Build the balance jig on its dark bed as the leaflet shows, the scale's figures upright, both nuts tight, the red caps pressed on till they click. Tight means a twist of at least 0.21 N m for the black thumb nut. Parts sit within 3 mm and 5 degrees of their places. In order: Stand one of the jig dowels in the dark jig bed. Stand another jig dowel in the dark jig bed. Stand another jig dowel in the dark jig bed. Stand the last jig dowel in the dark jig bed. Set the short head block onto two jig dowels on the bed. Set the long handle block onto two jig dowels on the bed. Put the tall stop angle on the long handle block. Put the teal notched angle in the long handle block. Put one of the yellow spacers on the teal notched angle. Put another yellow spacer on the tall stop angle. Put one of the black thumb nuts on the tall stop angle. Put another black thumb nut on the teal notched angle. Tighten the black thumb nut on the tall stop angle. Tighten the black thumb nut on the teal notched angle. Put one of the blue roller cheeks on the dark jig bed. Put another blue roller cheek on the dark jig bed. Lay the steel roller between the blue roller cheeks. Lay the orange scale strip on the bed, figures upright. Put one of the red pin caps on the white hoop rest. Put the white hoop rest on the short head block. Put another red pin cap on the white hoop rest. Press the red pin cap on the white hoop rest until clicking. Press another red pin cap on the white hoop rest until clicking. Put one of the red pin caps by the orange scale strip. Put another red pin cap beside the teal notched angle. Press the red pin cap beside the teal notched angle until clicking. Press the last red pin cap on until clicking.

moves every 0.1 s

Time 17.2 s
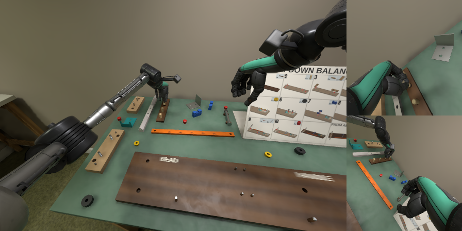C541 R551556330500600500470500595033t515523625i521571625m504571625r488571622l472574609e616543255 L484599391500600500481500402000t516456623i521448624m504441626r488449622l473448609e432565298 E508533

Lm501517491
hold
hold
L500491500
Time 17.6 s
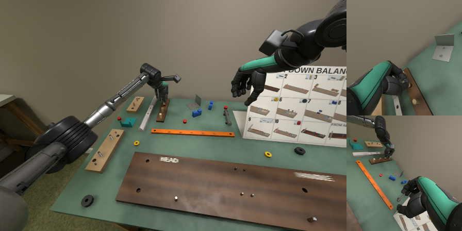C541 R551556330500600500470500595033t515523625i521571625m504571625r488571622l472574609e616543255 L484599391500600500481500402000t516456623i521448624m502441626r488449622l473448609e432565298 E508533

L500483500
L500479499t499483492i500509496r500501500
L500481499t498488495i500506497m503515492
L500487500
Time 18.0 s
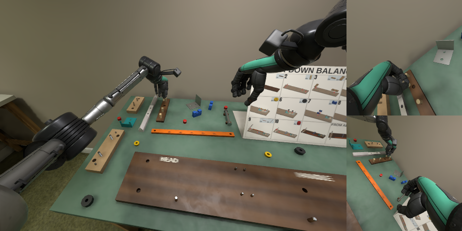C541 R551556330500600500470500595033t515523625i521571625m504571625r488571622l472574609e616543255 L484591391500600500481500402000t516456623i521450623m503441626r488450622l473448609e432562299 E508533

L500495500t496495498i499502499m502512494
Lt497491496i499503499m500513493
Lt497487494i499504498m500514493
R499500500 L499499499t498485494
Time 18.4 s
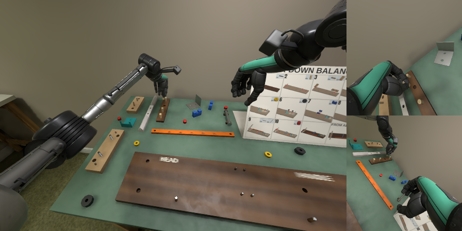C541 R551556330500600500470500595033t515523625i521571625m504571625r488571622l472574609e616543255 L484590391500600500481500402000t515458624i521451623m503442625r488450622l473448609e432562300 E508533

R492504504500501500500 L493496498i499505498
R483508509500502500500t500501500i500501501m500501501 L487493496m502514493
R474511514500502500500i500499501m500499501 L479489494
R468513517500503500500i500499500m500499500r500499500l500499500 L474487493
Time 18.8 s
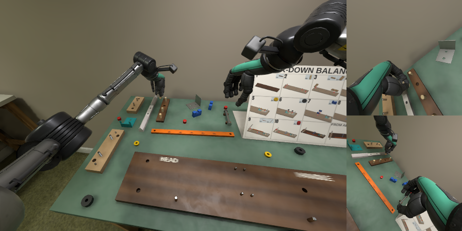C541 R544559334500600500472500596033t515523625i521572626m504572626r488571622l472574609e612544261 L479588390500600500482500402000t514458624i520452623m504441626r488450622l473448609e427562299 E508533

R464515519500504500500 L471485492t499483493m501515493
R463516519501504500500 L470484491t500481492i500506497m501516492
R463516519501503500500 L469485491t500479491
R463516520501503500500t500501500l500499500 L470486490t501478490i500508496m501517491
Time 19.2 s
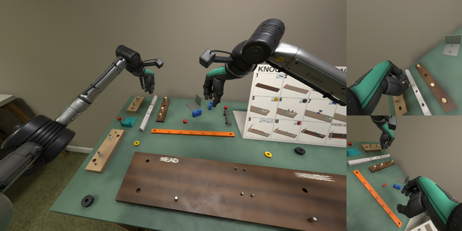C541 R529566342500600500477500597032t515523625i521570625m504570625r488571622l472573609e601546272 L467581386500600501482501402000t515458624i521452623m504441626r488450622l473448609e418562295 E508533

R463516520501504500500i500499500m500499500 L469488488t500481492i499506497m501516492e475495491
R463516520500504500500i500501500m500501500r500499500 L469489487t498490496i499502499m502514493
R462516520500504500500i500499500m500499500 L469491486t502488495i499500499m503506498
R462515520501503500500i500501500m500501500 L469493485499499500500t502486494i500502499m501507497
